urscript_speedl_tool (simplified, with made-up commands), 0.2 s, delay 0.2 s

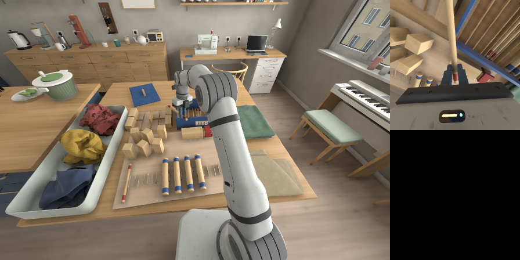R -76 539 647, -6 99 -9, 75 10 66, 13. Base. Head 3 46. Camera 1542, 0 72 70, 100 0 0

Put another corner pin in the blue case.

speedl(in_tool([0.103, 0.220, -0.016, 0.06, 0.03, 1.13]), a=5)
rq_move(255)
set_base([0.000, 0.000, 0.00])
set_head([0.00, 0.00])
